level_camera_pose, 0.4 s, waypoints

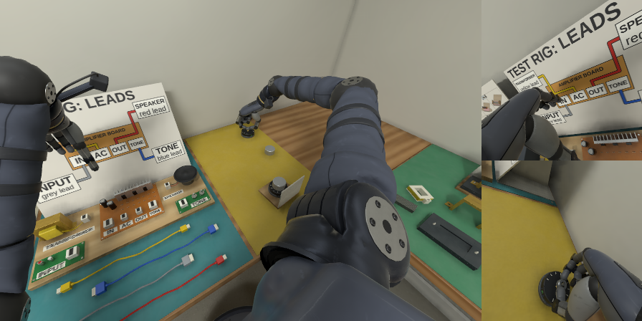R 31 454 689, 0 100 0, -97 0 23, 5, tips 17 32 106, 19 60 108, 6 44 68, -10 41 60, -22 40 54. L -380 291 329, 0 100 0, 78 0 -62, 96, tips 15 12 123, 21 -106 124, 4 -106 125, -13 -107 122, -28 -104 102. Camera 480, 0 68 73, 100 0 0
R508613422500600500403500523005t500500500i500500500m500500500r500500500l500500500 L405573332500600500578500438096t500500500i500500500m500500500r500500500l500500500

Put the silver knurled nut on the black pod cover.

R508614422500600500403500523002t500501499i500497499m500500499
